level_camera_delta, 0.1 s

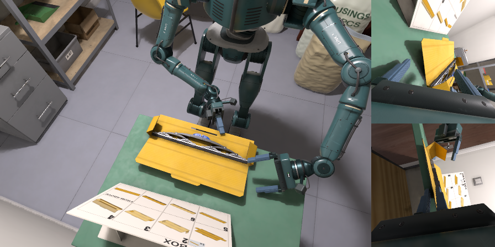R 116 871 444, 15 0 -99, 0 -100 0, 14. L 212 808 242, -92 39 -1, -29 -67 69, 110. Base. Camera 871, -3 87 49, 100 4 0

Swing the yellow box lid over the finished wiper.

R504500497500497500486 L492505502496509494500 B500500500
